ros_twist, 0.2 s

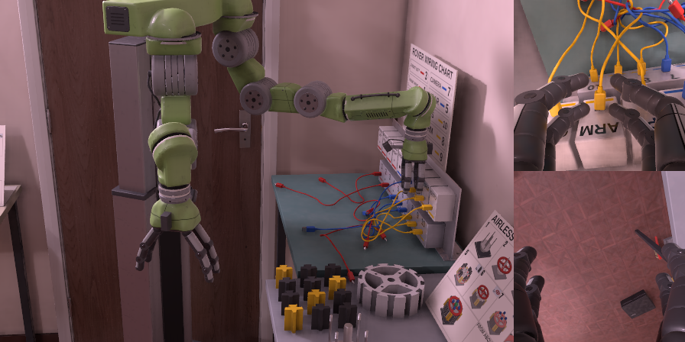R 297 -618 265, 0 0 -100, 100 7 0, 126, tips 18 -74 147, 18 74 147, -18 74 147, -18 -74 147. L 648 171 185, 2 0 -100, -27 96 0, 21, tips 19 18 147, 18 -19 147, -18 -18 147, -18 18 147. Base. Camera 847 -1629 918, -33 87 -37, 93 36 1

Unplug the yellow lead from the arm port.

right_twist: {linear: {x: -0.002, y: 0.001, z: 0.001}, angular: {x: 0.00, y: 0.00, z: 0.00}}
right_gripper: {position: 0.126}
right_thumb: {thumb_x: 0.000, thumb_y: 0.000, thumb_z: 0.000}
right_index: {index_x: 0.000, index_y: 0.000, index_z: 0.000}
right_middle: {middle_x: 0.000, middle_y: 0.000, middle_z: 0.000}
right_ring: {ring_x: 0.000, ring_y: 0.000, ring_z: 0.000}
left_twist: {linear: {x: 0.002, y: -0.002, z: -0.032}, angular: {x: 0.00, y: 0.00, z: 0.00}}
left_gripper: {position: 0.021}
left_thumb: {thumb_x: 0.000, thumb_y: 0.000, thumb_z: 0.000}
left_index: {index_x: 0.000, index_y: 0.000, index_z: 0.000}
left_middle: {middle_x: 0.000, middle_y: 0.000, middle_z: 0.000}
left_ring: {ring_x: 0.000, ring_y: 0.000, ring_z: 0.000}
cmd_vel: {linear: {x: 0.000, y: 0.000}, angular: {z: 0.00}}
